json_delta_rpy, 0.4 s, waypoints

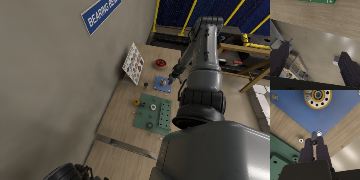R 69 -683 994, 1 0 -100, -48 -87 0, 11. L 200 189 1239, -53 37 -76, -15 -93 -35, 94. Base. Head -66 60. Camera 187 -61 1765, 20 -45 -87, -91 -41 0

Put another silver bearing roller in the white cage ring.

{"right": {"position": {"x": 34.9, "y": -73.3, "z": -12.7}, "rotation": {"roll": -0.2, "pitch": -0.1, "yaw": 10.5}, "grip": 0.00}, "left": {"position": {"x": 0.0, "y": -0.1, "z": 0.0}}, "head": {"pan": 0.1, "tilt": 0.0}}
